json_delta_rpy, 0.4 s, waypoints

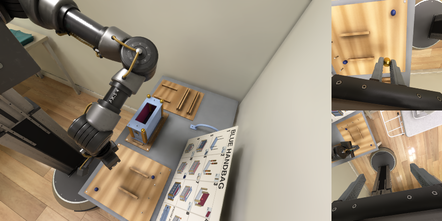R 336 -154 516, 0 0 -100, 0 -100 0, 110. L 401 104 99, 1 -1 -100, -98 20 -1, 17. Camera 676 56 735, -29 50 -82, 85 53 2

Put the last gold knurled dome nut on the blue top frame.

{"right": {"position": {"x": -0.2, "y": -0.5, "z": 0.1}, "rotation": {"roll": 0.0, "pitch": -0.1, "yaw": 0.0}}, "left": {"position": {"x": -24.8, "y": 106.6, "z": 56.1}, "rotation": {"roll": 0.3, "pitch": 0.8, "yaw": 54.9}, "grip": 0.00}}
